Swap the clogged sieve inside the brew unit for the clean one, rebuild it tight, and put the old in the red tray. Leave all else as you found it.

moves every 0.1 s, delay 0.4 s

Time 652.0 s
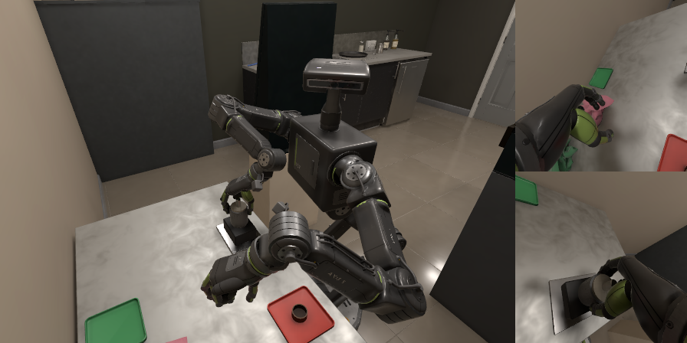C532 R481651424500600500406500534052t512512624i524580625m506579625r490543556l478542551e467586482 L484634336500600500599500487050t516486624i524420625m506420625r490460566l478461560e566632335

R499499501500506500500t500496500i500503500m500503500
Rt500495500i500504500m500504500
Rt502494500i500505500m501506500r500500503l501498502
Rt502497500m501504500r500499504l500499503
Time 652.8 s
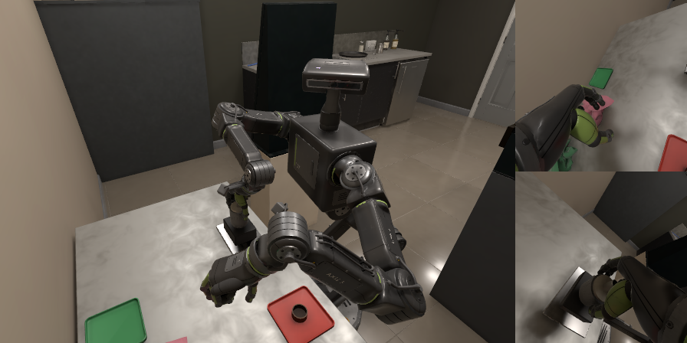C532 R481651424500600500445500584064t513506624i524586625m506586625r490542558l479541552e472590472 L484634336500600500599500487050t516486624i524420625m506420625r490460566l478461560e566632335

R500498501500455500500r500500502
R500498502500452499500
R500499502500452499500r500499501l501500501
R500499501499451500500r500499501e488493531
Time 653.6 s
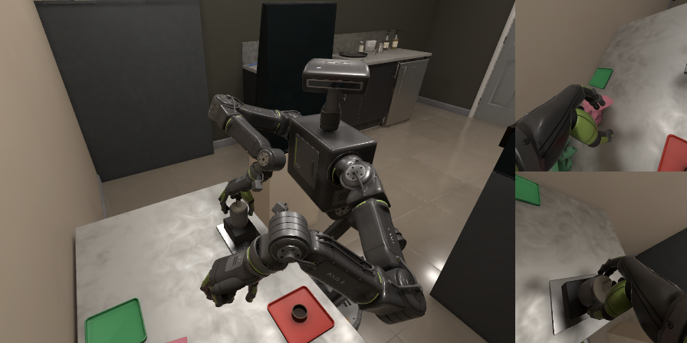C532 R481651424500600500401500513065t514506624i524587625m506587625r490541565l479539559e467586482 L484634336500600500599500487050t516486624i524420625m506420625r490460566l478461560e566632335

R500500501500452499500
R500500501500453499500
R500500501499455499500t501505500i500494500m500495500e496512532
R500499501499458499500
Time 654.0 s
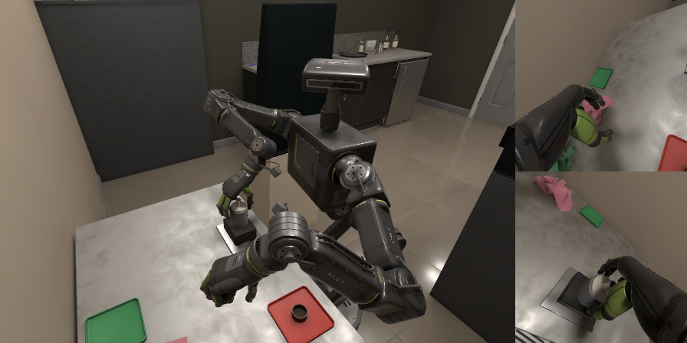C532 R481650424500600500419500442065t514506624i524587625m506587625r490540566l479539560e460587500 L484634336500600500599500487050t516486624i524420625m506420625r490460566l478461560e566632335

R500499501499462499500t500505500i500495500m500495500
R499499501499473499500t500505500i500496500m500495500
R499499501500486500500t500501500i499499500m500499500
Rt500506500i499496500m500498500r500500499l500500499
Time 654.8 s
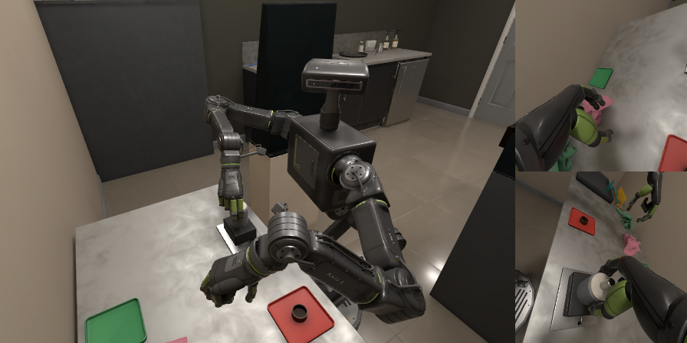C532 R480650424500600500509500400054t515511624i524581625m506580625r490540566l479539560e455598521 L484634336500600500599500487050t516486624i524420625m506420625r490460566l478461560e566632335

R501500501500531500500l501500498e501495489
R501499501500538501500i499491499r500500497l500500498
R501499501500544501500t503514498i499492499m499494499r500500497l500500498
R501499501500549501500t504513498i499493499m499495499l500500498
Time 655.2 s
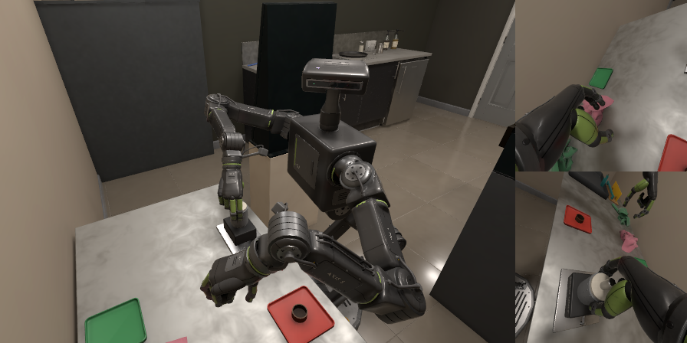C532 R480650424500600500492500400052t514513625i524580626m507579625r490540562l479540556e456595520 L484634336500600500599500487050t516486624i524420625m506420625r490460566l478461560e566632335

R501499500500551501500t504512499r500501498l500501498
R501499500500551501500i499494499m500496499l500501498
R501498500500552501500
R501498499500552501500t504514499r499501499l500501499e519493451
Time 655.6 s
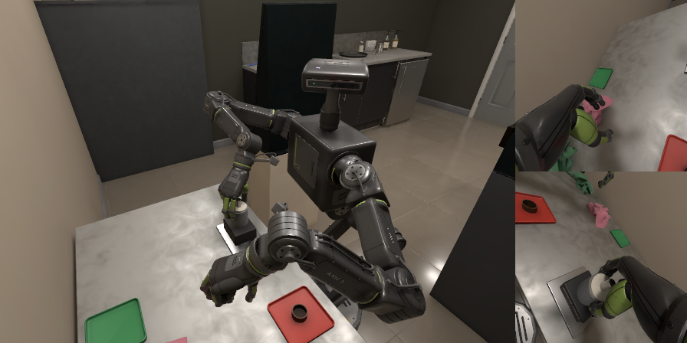C532 R481651424500600500442500419052t514512624i524579625m506579625r490540559l479540554e457592514 L484634336500600500599500487050t516486624i524420625m506420625r490460566l478461560e566632335

R501498499500552501500t504515498l500501499e521493456
R501498499500552501500m500496499r500501499
R501498499500552500500t506515499i500494500r500501499
R500498499500552500500m500495499r500502499
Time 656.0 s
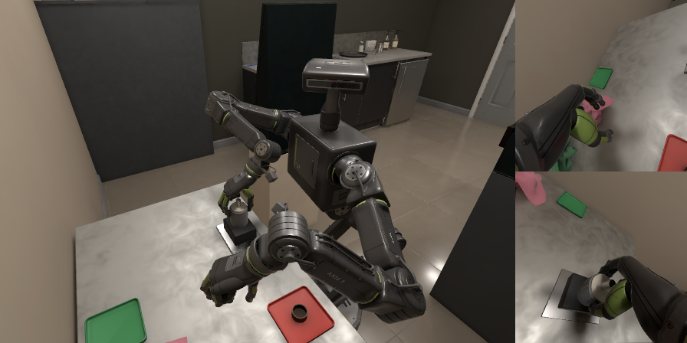C532 R481651424500600500400500493052t513511624i523579625m506578625r490541557l478541552e464586489 L484634336500600500599500487050t516486624i524420625m506420625r490460566l478461560e566632335

R500498499500552500500
R500498499500553500500e510506482
R499499500500553500500t507512499i500492499
R499498500500552500500e503505493
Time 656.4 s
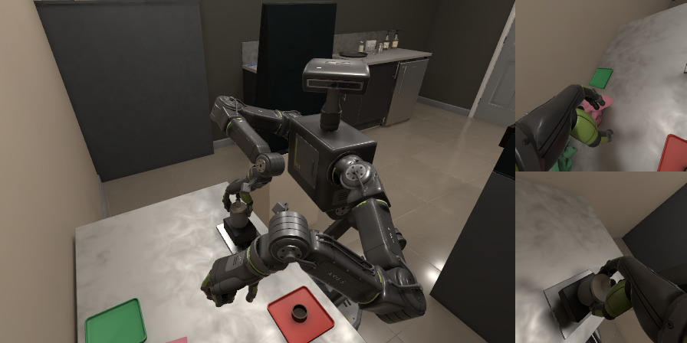C532 R482651424500600500424500565052t512513624i523580626m506579625r490542556l478542551e471587475 L484634336500600500599500487050t516486624i524420625m506420625r490460566l478461560e566632335

R499498500500552500500
R499499501500548500500t504508499i500494499m500496499e491515504
R499499501500531500500t500502500i500498500m500499500
R499498502500514500500t499499500i500501500m500501500
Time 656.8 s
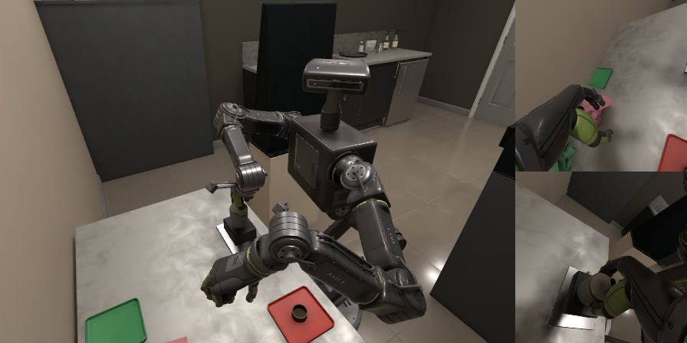C532 R482651424500600500483500599052t514513624i524580626m506580625r490543556l478542551e473590471 L484634336500600500599500487050t516486624i524420625m506420625r490460566l478461560e566632335

R499498502500506500500t500497500i500503500m500504500
R500499501499502499500t501495500i500505500m500506500
R501499501t502494500i500506500m500506500r500499502l500499501
Rt501496500i500503500m500503500r500498506l501498505
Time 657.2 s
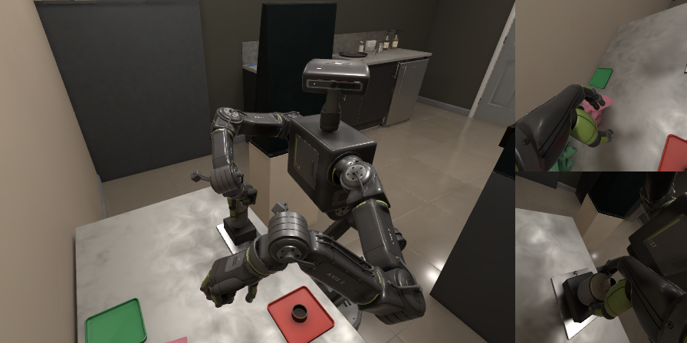C532 R482651424499600501540500592054t513512624i524581626m506581626r490543556l478542551e470594472 L484634336500600500599500487050t516486624i524420625m506420625r490460566l478461560e565632335

Rt501499500r500498504l500498504
Rm501500500r500499506l500500504
R500499501500486500500r500499505l500499504
R500499501500464500500l501499504e511490490
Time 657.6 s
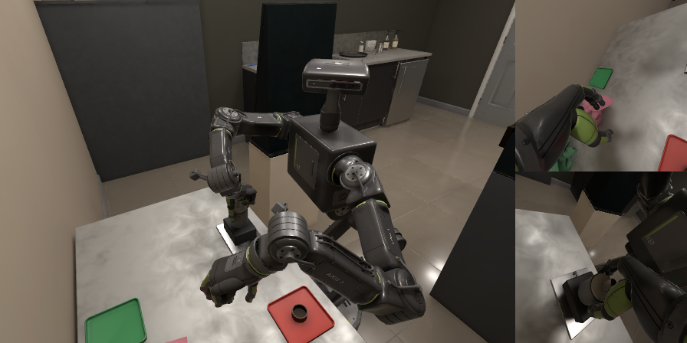C532 R481651424500600500541500591065t514507624i524587626m506587626r490542557l478541552e470594472 L484634336500600500599500487050t516486624i524420625m506420625r490460566l478461560e565632335

R501499501500451500500
R501498502500448500500r500500501e508485498
R500499502500448500500
R499499502500448500500
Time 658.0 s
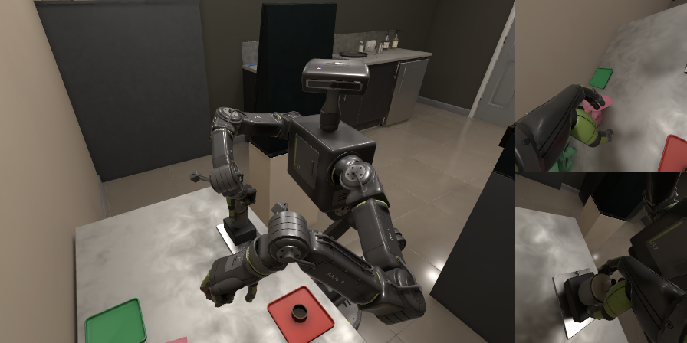C532 R481651423500600500526500596065t515506624i524587625m507587626r490540564l478539558e470594472 L484634336500600500599500487050t516486624i524420625m506420625r490460566l478461560e565632335

R500499501500447500500
R500499501500447500500
R500499501500448500500
R500499501500448500500e484499530
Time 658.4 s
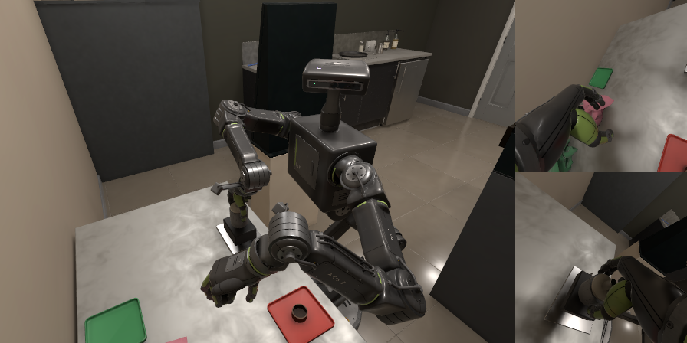C532 R481651424500600500450500586065t515506624i524587625m507587626r490540566l479539559e473587471 L484634336500600500599500487050t516486624i524420625m506420625r490460566l478461560e565632335

R500499502500448500500
R500499502500448499500e479509541
R500499501500448499500
R500500501500447500500
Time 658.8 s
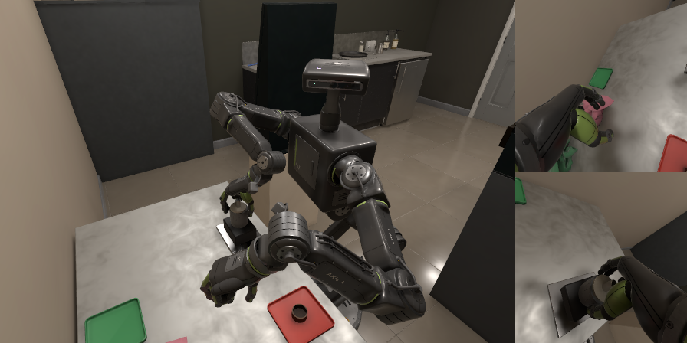C532 R481651423500600500401500514065t515506624i524587625m507587626r490540566l479539559e468584484 L484634336500600500599500487050t516486624i524420625m506420625r490460566l478461560e565632335

R500500502499448500500
R500499502499451499500
R500500502500454499500t500505500i500495500m500495500e495514535
R500500501500458499500
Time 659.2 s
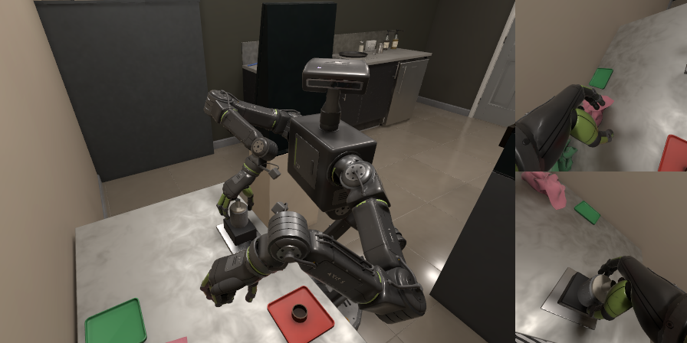C532 R481651424500600501415500447065t515506624i524587625m507587626r490540566l479539559e461586498 L484634336500600500599500487050t516486624i524420625m506420625r490460566l478461560e566632335

R499499500500461499500t500505500i500495500m500495500
R499498500499471499500t500505500i500495500m500495500
R499499501499484499500t500501500i500499500m500499500
Rt500506500i500498500m500498499r500500499l500500499
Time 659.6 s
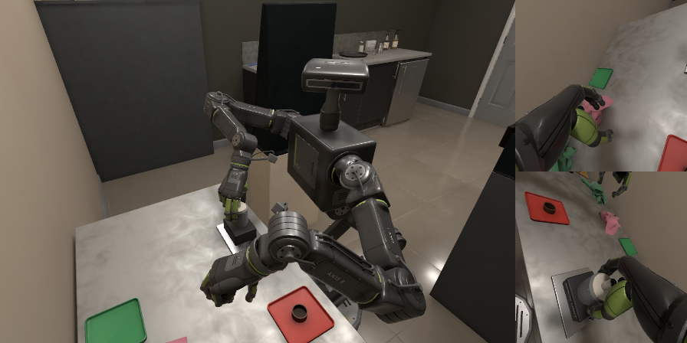C532 R481651424499600501480501402058t515510624i524583626m507583626r490540566l479539559e456595519 L484634336500600500599500487050t516486624i524420625m506420625r490460566l478461560e566632335

Rt500511499i499495499m500496498r500500497l500500498
R501499501500503500500t500514498i499493499m500494498l501500497
R501499501500508500500r500500497e502491497
R501499501500518500500t501515498i500491499m499493499r500500497l501501497
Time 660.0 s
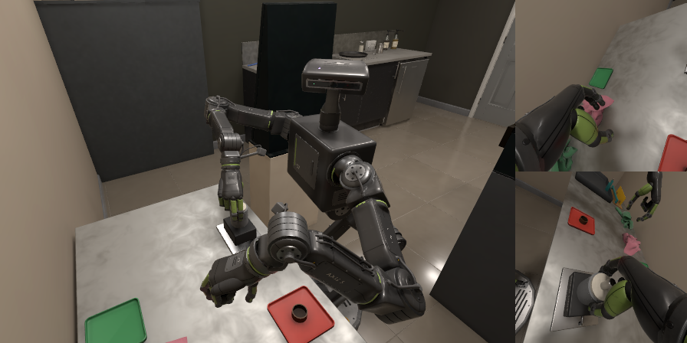C532 R480651424500600500509500400054t515512624i524582626m507580625r490540566l479539559e455599521 L484634336500600500599500487050t516486624i524420625m506420625r490460566l478461560e566632335

R501499501500530500500r500500497e501494491
R501499501500537501500r500500497l500500498
R501499501500543501500m500493499r500500497l500500498e502491473
R501499500500548501500
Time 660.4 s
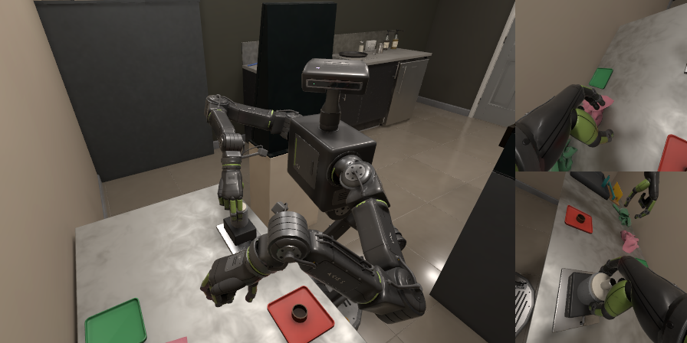C532 R480651424500600500495500400052t514513624i524581625m507579625r490540562l479539556e456596521 L484634336500600500599500487050t516486624i524420625m506420625r490460566l478461560e566632335

R501499500500550500500t503515499i499493500r500501498l500501498
R501498500500551501500
R501498500500552501500t505515499i499495500m500495500l500501499
R501499500500552501500t505514499m500496500r499501499l500501499e521486451
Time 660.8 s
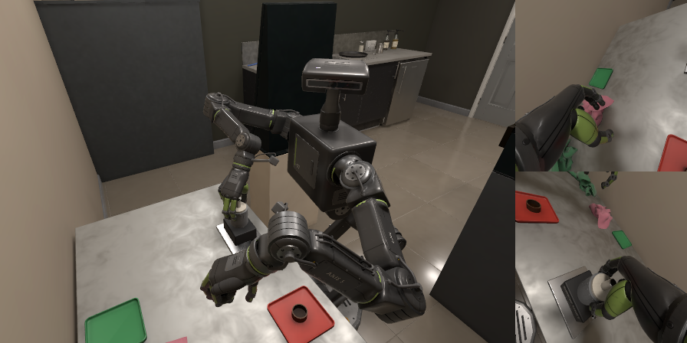C532 R481651424500600500444501417051t513513624i524580625m506579625r490540559l479540553e456594514 L484634336500600500599500487050t516486624i524420625m506420625r490460566l478461560e566632335

R501498499500552501500t506514499
R501498499501552501500r499501499
R500499499501552500500t506513499i500496499m500496499r500502499l500501500
R500499499500552500500e514507472
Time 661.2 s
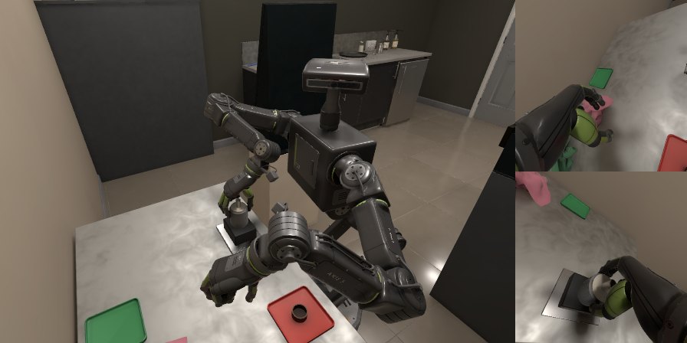C532 R481651424501600499401500489052t512512624i523579625m506578625r490541557l478541551e464587490 L484634336500600500599500487050t516486624i524420625m506420625r490460566l478461560e566632335

R500499499500552500500t507512499
R500498499500552500500t507512499i500494500e510506482
R499498500500553500500t507512499m500494499e509501487
R499499500500553500500t506512499i499492500
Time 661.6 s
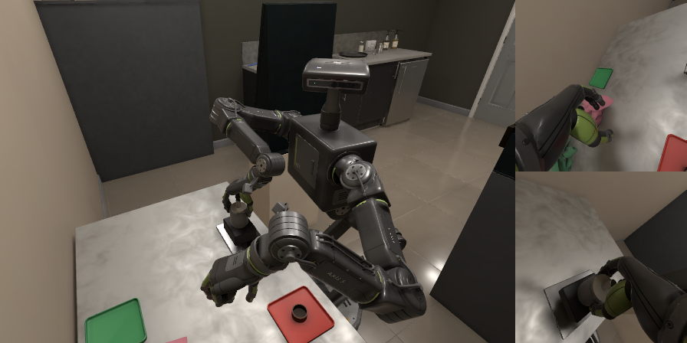C532 R481651424500600500422500562052t513512624i523580625m506579626r490543556l478542551e470588475 L484634336500600500599500487050t516486624i524420625m506420625r490460566l478461560e566632335

R499499500500552500500t505513499i499492499
R499499501500550500500t504510499i499493499m500494499e491515504
R499499501500535500500t501504500i500497500m500498500
R499498502500517499500t499499500i500501500m500501500
